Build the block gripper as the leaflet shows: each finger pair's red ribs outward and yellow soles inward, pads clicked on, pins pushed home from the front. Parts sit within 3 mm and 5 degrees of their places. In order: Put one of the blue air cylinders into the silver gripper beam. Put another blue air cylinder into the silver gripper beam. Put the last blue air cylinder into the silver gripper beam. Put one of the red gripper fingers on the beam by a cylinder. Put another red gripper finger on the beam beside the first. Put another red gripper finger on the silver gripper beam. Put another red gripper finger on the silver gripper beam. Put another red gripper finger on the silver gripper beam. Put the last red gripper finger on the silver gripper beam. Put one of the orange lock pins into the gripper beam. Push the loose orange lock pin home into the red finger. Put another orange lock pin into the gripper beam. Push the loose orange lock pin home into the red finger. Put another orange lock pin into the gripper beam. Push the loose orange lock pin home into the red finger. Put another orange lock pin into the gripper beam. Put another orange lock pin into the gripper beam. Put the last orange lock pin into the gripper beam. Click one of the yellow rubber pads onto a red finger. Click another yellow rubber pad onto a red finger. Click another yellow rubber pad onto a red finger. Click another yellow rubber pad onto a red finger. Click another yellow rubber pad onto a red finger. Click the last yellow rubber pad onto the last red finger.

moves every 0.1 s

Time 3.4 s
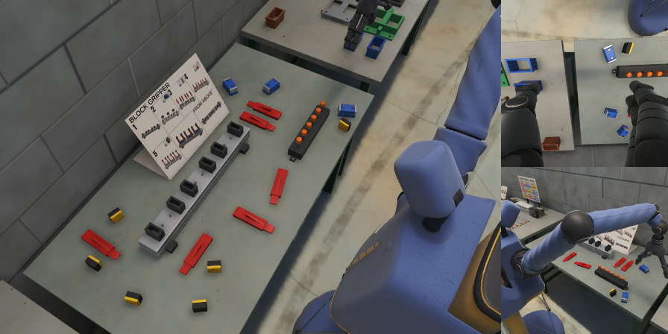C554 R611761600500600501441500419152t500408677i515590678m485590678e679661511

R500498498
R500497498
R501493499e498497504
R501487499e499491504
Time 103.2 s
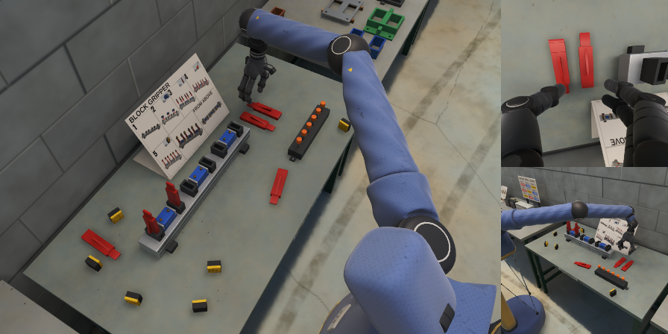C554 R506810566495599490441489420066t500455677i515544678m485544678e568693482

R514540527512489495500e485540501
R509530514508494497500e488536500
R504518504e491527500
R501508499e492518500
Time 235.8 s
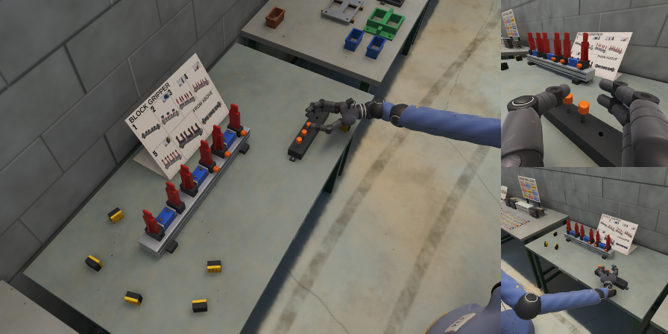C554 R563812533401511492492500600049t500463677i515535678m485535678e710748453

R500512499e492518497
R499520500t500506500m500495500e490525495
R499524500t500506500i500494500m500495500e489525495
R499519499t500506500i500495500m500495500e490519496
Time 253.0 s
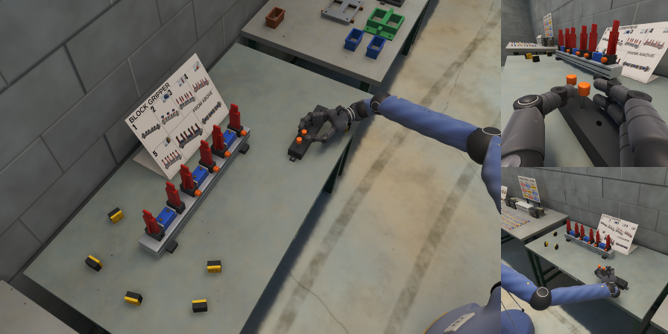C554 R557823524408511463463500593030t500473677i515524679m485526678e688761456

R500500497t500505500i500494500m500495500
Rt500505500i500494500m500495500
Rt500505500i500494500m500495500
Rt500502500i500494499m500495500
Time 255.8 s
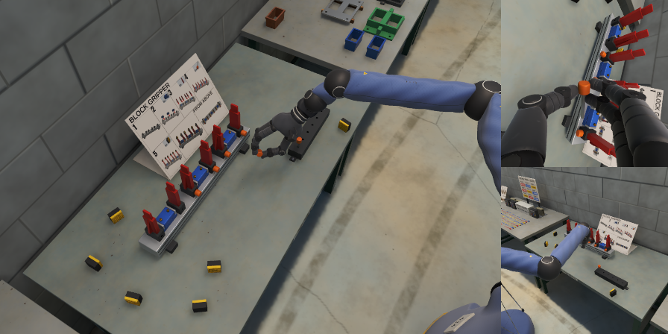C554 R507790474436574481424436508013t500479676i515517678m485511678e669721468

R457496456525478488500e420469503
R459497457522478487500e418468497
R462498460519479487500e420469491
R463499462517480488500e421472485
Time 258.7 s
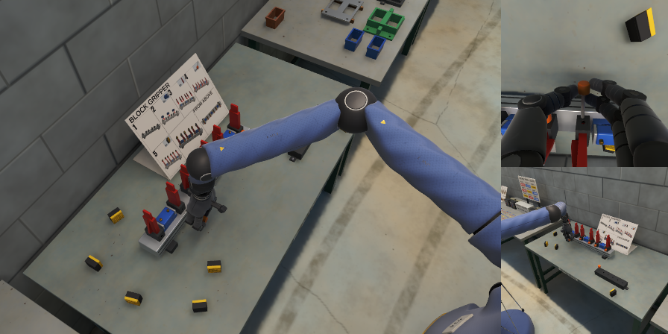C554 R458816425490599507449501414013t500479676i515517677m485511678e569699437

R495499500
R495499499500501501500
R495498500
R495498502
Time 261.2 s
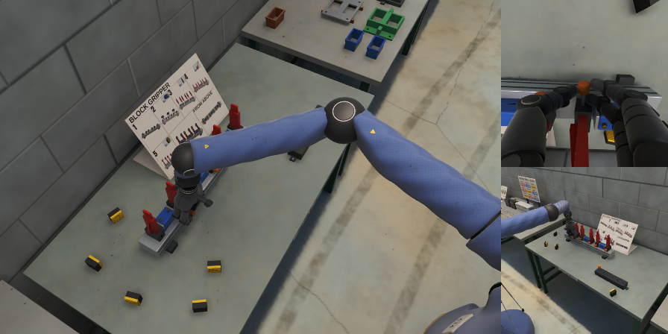C554 R447816431489599507448501415018t500476676i515519678m485514678e561701431

Rt500493500i500508500m500511500
Rt500494500m500512500
Rt500498500m500510500
Rt500501500
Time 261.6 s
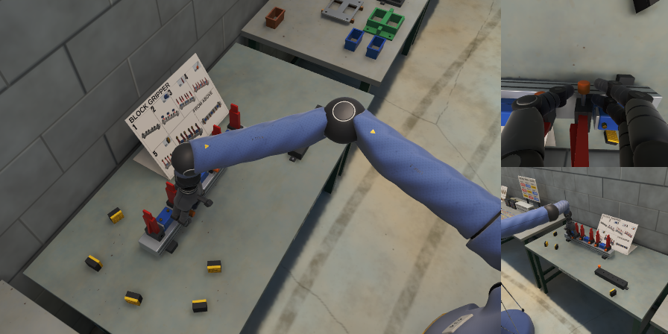C554 R447816431489599507448501415032t500471676i515526678m485525678e561701431

hold
R502498498
R507498495
R513499492
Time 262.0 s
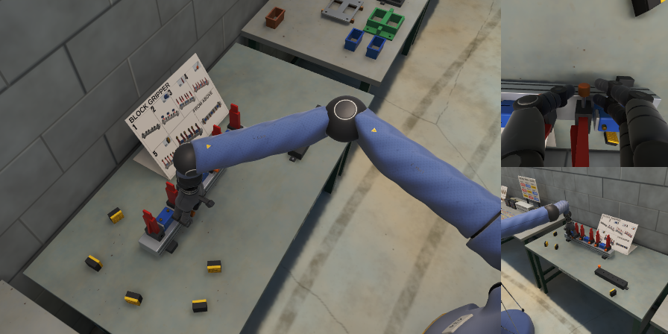C554 R450816430489599507448501415032t500472676i515526678m485526678e562701432

R518499488e510498509
R521498487
R519498490
R515499496
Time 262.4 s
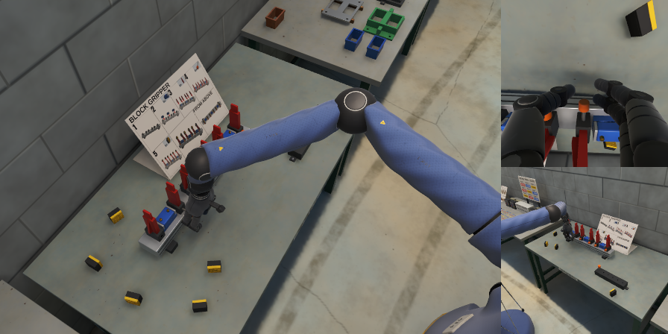C554 R458816426489599508447501415032t500472676i515526678m485526678e569699437

R512499507
R511499515
R505499514
R496498508
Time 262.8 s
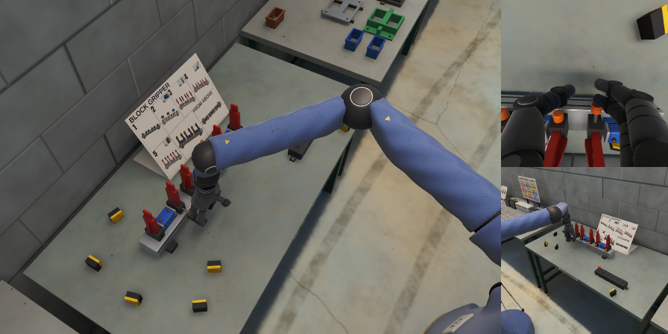C554 R461816431489599507448500415032t500472676i515526678m485526678e573699440

R490498505
R488499504
R488499505
R489498506
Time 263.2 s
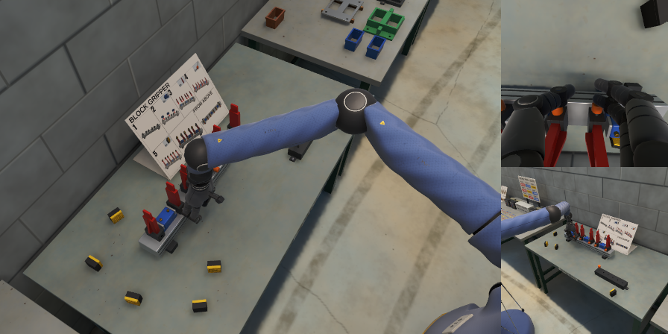C554 R456816434490599507448500415032t500472676i515526678m485526678e569700438

R493498504
hold
R502498498
R506498495
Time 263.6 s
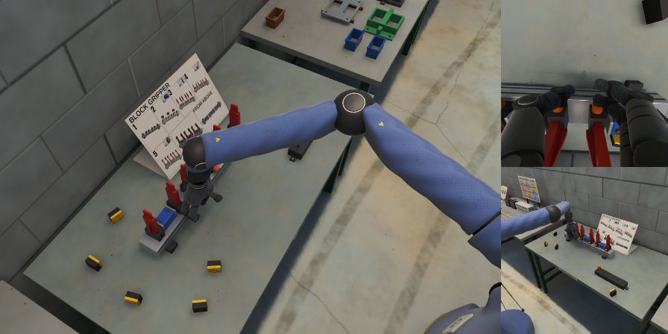C554 R455816435490599507448501415032t500472676i515526678m485527678e568700437

R511499492
R513499491e506499505
R509498493
R503498497
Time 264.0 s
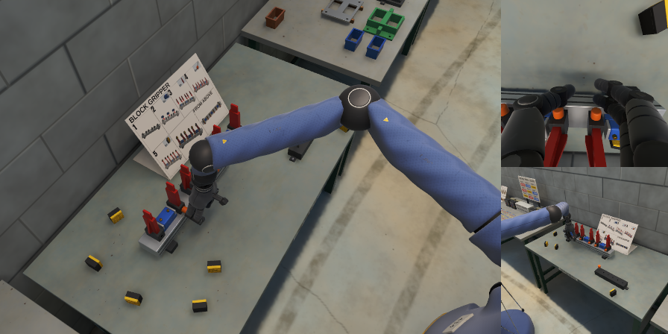C554 R459816432489599507448501415032t500472676i515526678m485527678e571699439

hold
hold
hold
hold
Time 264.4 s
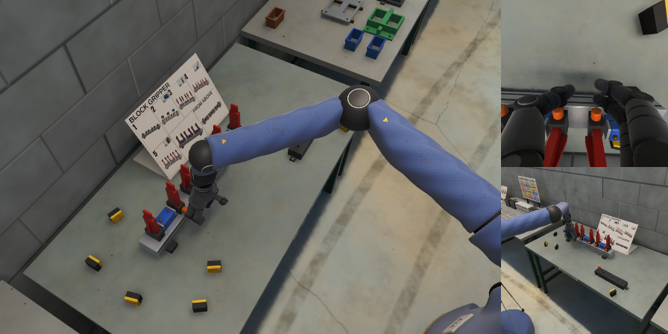C554 R459816432489599507448501415032t500472676i515526678m485527678e571699439

R506492507500501501500t500496500i500505500m500504500
R513487517499503502500t500492500i500509500m500508500
R522487525496509505500t500492500m500508500e535494524
R529490529493514509500e551499533
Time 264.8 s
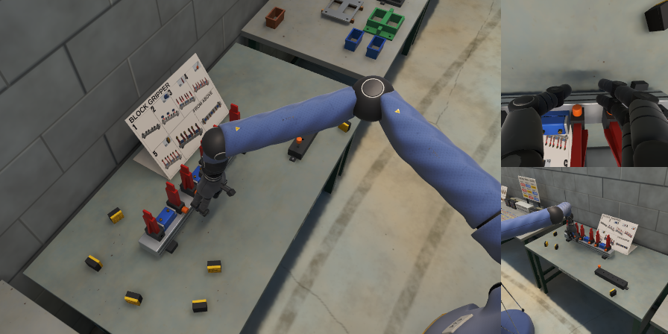C554 R466812441484599505440494421047t500465676i515534678m485534678e581697446

R532492529491517511500
R531496527490520512500
R531500526488521512500
R532500525486520512500
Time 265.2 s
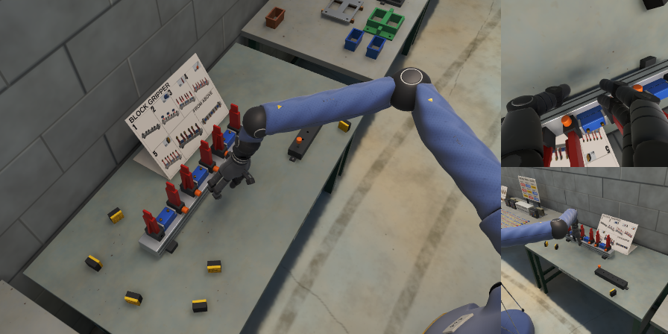C554 R480811453467594497422471444049t500463676i515535678m485535678e610704461

R533499526485520513500e574528523
R535500528483521513500
R536500530481522512500
R538501532478522512500
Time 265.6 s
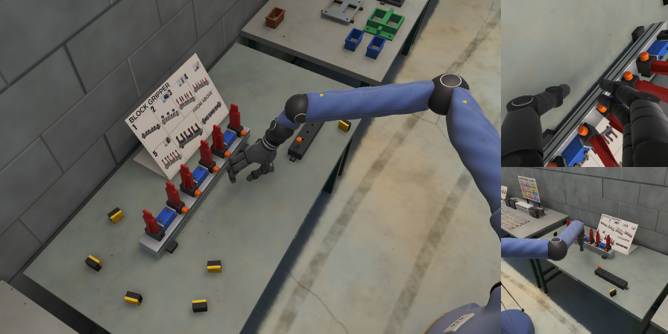C554 R495811466448584488417446483049t500463676i515535678m485535678e643716468

R539500533476521512500e574532501
R540500533475520512500e569529497
R540500533474520511500e563529493
R540501533472518511500e556530490
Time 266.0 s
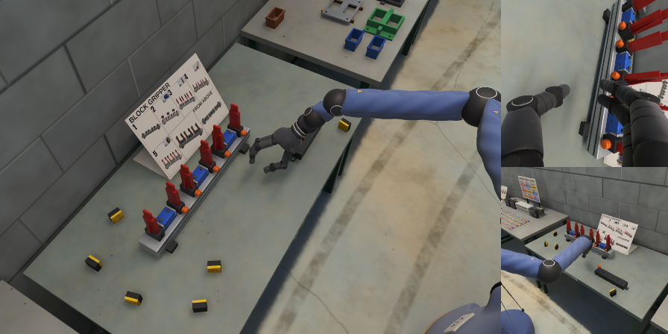C554 R512811481429567478430436530049t500463676i515535678m485535678e673728467

R539501533471516510500e548528488
R539502534470515509500e539527488
R539501534469514509500e533525488
R539501533468512508500
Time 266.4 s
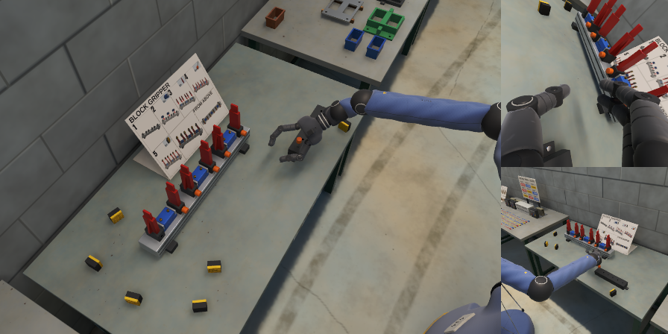C554 R530811496416545470449452571049t500463676i515535678m485535678e692738462

R539501533468510508500
R538501533468508508500
R537502532467506507500
R531502526472504505500
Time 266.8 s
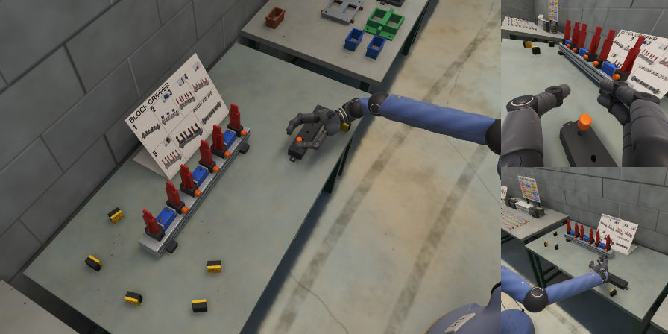C554 R546812510409520464461487591049t500463676i515535678m485535678e699750457

R522502518480502504500
R512499509489501503500
hold
R500499499499500501500
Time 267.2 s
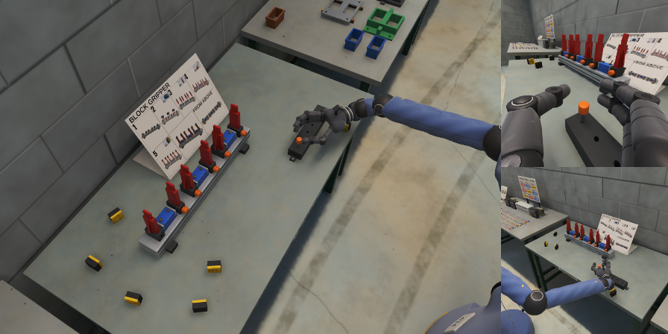C554 R551812514408512463463499593049t500463676i515535678m485535678e699756455

R499499498
hold
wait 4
R499497498
hold
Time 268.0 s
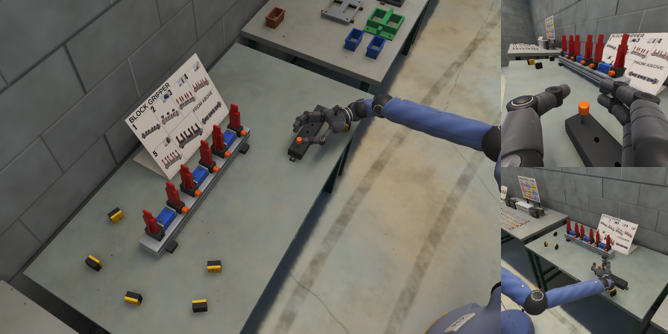C554 R551812514408511463462499593049t500463676i515535678m485535678e699756454

hold
R500499498m500499500
R499504499t500505500i500495500m500495500
R499512499
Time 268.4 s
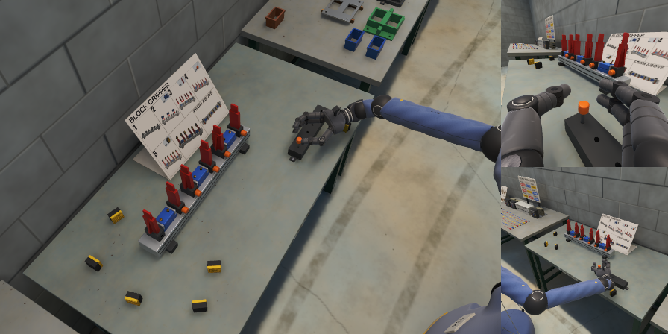C554 R551813514408511463462499593045t500466676i515533678m485533678e698757454

R499519499m500495500
R500523499t500505500i500495500m500495500
R500519499500501499500i500495500m500495500
R500512499t500504500m500495500
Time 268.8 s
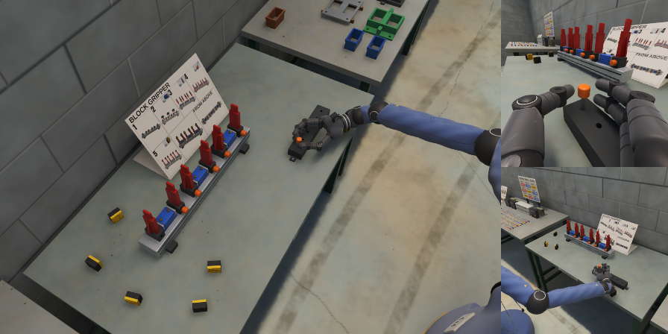C554 R551823514408512463463500593033t500471676i515527678m485527678e694761454

R500504498t500504500i500495500m500495500
R500500498500500500500t500504500i500496500m500495500
Rt500504500i500496500m500495500
Rt500504500i500495500m500495500
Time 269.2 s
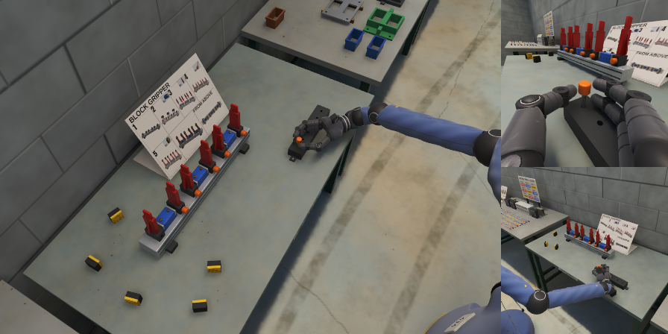C554 R551824514408512463463500593024t500476676i515523678m485521678e694761454

Rt500504500m500495500
Rt500504500i500495500m500495500
Rt500504500i500495500m500495500
Rt500499500i500501500m500495500
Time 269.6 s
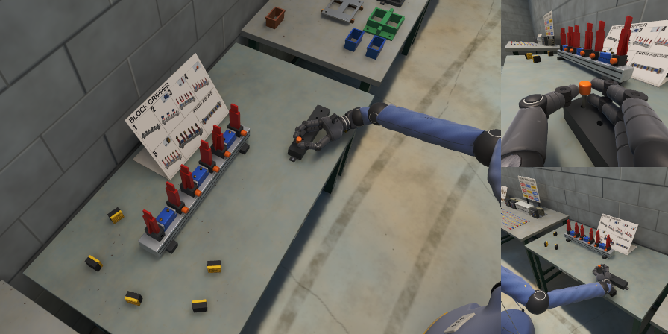C554 R550824514408512463463500593016t500479677i515519679m485515678e694761454

Ri500501500m500495500
Rm500495500
R500495498t500501500i500499500m500499500
R500491498t500506498i500495498m500497498e499495502
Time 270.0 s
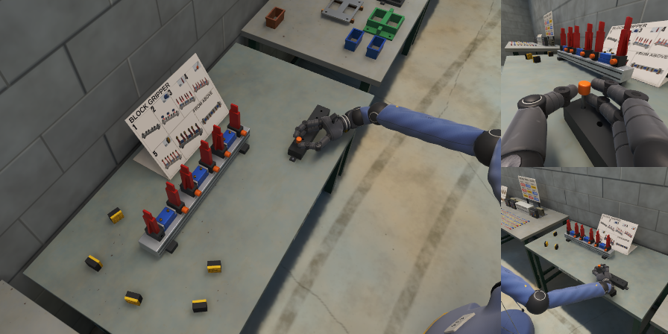C554 R550823514408512463463500593016t500477677i515520678m485513679e694761454

R500486499t500511496i500492497m500494496
R500480499t500513495i500490497m500491496
R498476496501500500500i500491497
R495471493503499499500
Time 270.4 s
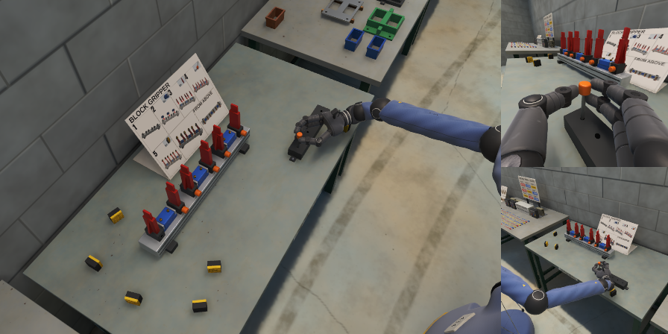C554 R550815513408512463463499593013t500480676i515518678m485512678e697757454

R486474483509498499500
R475485469517496499500
R465495458522494498500
R460497454525493497500e487480510
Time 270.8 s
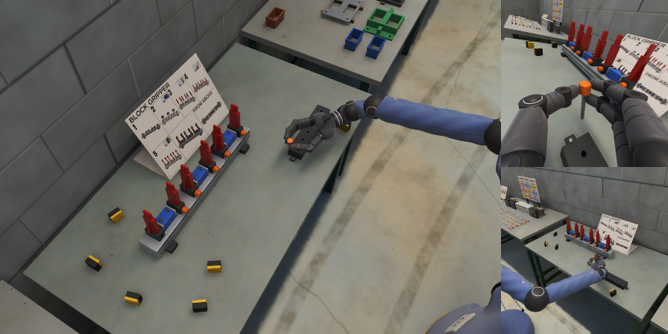C554 R537810500411525462457476587013t500480676i515518678m485512678e698750457

R460497453526492497500e483479511
R460496453526490498500e477482511
R460497453525489497500e471485511
R460497453524489497500e468484511
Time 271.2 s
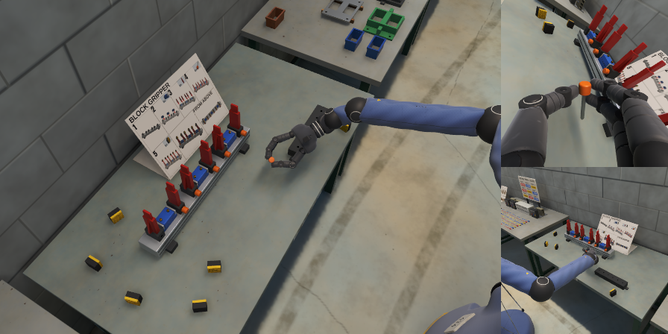C554 R519810480418543463444448564013t500480676i515518678m485512678e689742461

R459496452524487497500
R459496453524486497500
R459497452523485497500
R460497453522485496500e449483507
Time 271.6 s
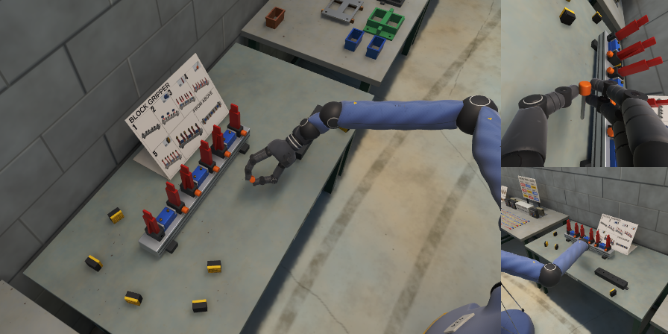C554 R501810459428559464431433529013t500480676i515518678m485512678e672736466

R459497453521484496500e441478506
R459496453521483496500
R459497452520482496500
R459497453519481496500e430476495
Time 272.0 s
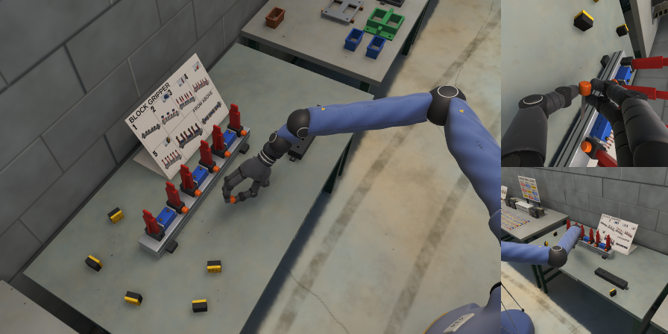C554 R482810439441573467425435488013t500480676i515518678m485512678e645727467

R459497453519481496500e427474490
R459496453518480496500e423473485
R459497453517479495500e423473478
R460498454516479495500e425487473
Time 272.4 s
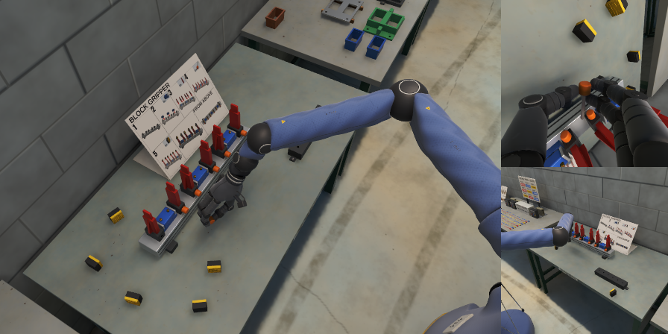C554 R464810419456585471432447449013t500480676i515518678m485512678e612715461

R461497456514480495500e427499469
R462503458513481495500
R464508462511482496500
R469512471509485497500
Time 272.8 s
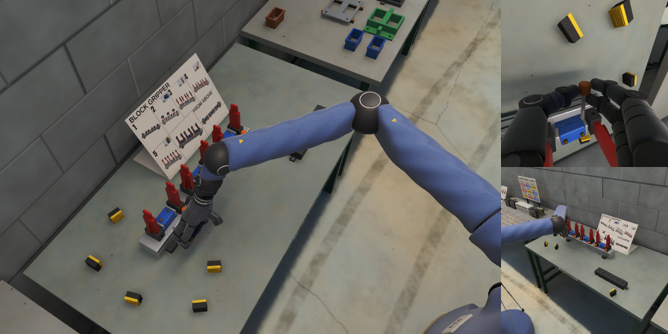C554 R448812403469592476447463424013t500480676i515518678m485512678e582712447

R478516481506490497500
R489510491503495499500
hold
hold
